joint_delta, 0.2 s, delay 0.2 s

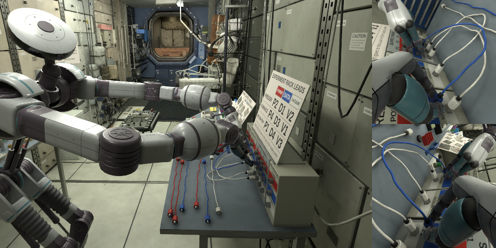R joints 107 23 -87 68 86 -33 -61, 984 28 117, 65 -1 -76, 2 100 0, 4, tips 27 41 153, 29 74 156, 9 56 79. L joints 106 38 -81 58 114 -51 -92, 986 246 112, 50 1 -87, -2 100 0, 2, tips 27 -43 152, 24 -76 154, 9 -55 78. Torso joints 425. Base. Camera 746 -1047 653, -5 95 -32, 100 5 -1

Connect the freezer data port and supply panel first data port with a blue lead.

R501502499505498498506496t508528489i499472488m500500500 L501510497523487513521498t498472488i506529488m500500501 B500500500
